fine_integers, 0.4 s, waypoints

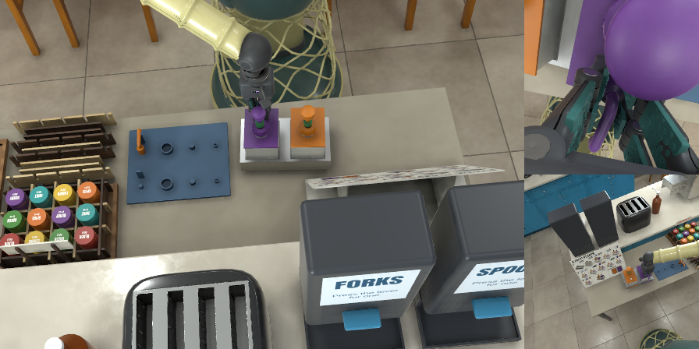R 637 -160 943, 2 1 -100, -21 -98 -1, 15. Camera 1510 -270 2289, -45 5 -89, 21 98 -5
63744,-15966,94275,-31109,3303,-268,1543

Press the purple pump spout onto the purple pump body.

63819,-16063,93676,-31146,3297,-193,926
